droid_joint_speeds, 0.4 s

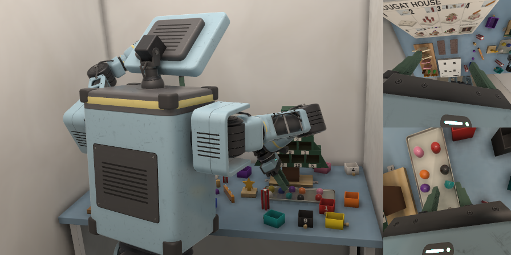R joints 93 25 -115 92 -112 89 -32, 467 -226 62, 12 -49 -86, -97 -25 0, 38. L joints 120 44 -88 82 -76 110 -139, 480 296 414, 0 0 -100, 0 -100 0, 110. Torso joints 519. Base. Camera -937 -794 765, 78 55 -28, 55 -83 -8

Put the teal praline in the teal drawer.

[-0.09, -0.22, 0.01, -0.40, 0.18, 0.33, 0.36, 0.65, 0.00, 0.00, 0.00, 0.00, 0.00, 0.00, 0.00, 0.00, 0.000, 0.000, 0.000, 0.000]
